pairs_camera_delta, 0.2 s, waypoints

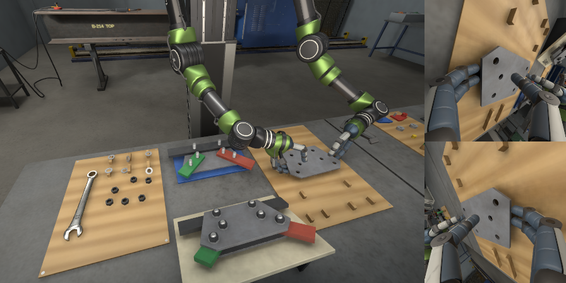R 289 79 708, 64 59 48, -77 50 40, 55, tips 0 -37 146, 12 36 146, -12 36 146. L 456 49 756, -57 81 15, -57 -25 -78, 55, tips 0 37 146, 12 -35 147, -12 -35 147. Base. Camera 537, 4 -77 -63

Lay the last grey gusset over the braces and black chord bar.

R: position x=+11 y=-2 z=+3 rotation rx=+0.0 ry=+0.0 rz=+0.1 grip=+1 thumb thumb_x=+0 thumb_y=+0 thumb_z=+0 index index_x=+0 index_y=-1 index_z=+1 middle middle_x=+0 middle_y=+0 middle_z=+0 | L: position x=-12 y=+2 z=-3 rotation rx=+0.0 ry=-0.1 rz=+0.0 grip=+1 thumb thumb_x=+0 thumb_y=+0 thumb_z=+0 index index_x=+0 index_y=+0 index_z=+0 middle middle_x=+0 middle_y=-1 middle_z=+0 | base forward=+0 left=+0 turn_left=+0.0
